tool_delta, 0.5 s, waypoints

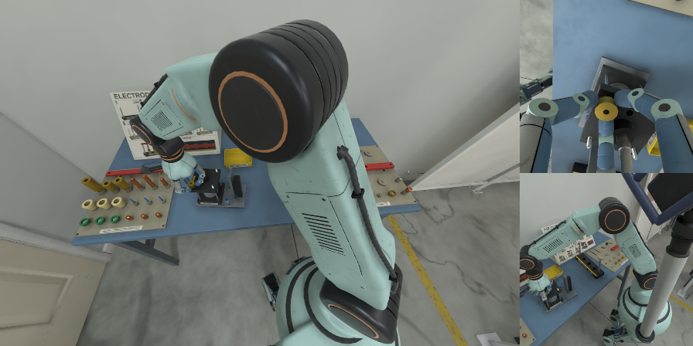R -239 511 319, 0 100 -1, 21 1 98, 23, tips 0 -19 146, 17 9 147, -17 10 147. Base. Head -24 54. Camera 1520, 0 81 58, 100 0 0

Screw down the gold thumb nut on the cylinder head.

R500500500500500500482t500511495i485491492m517491492 B500500500
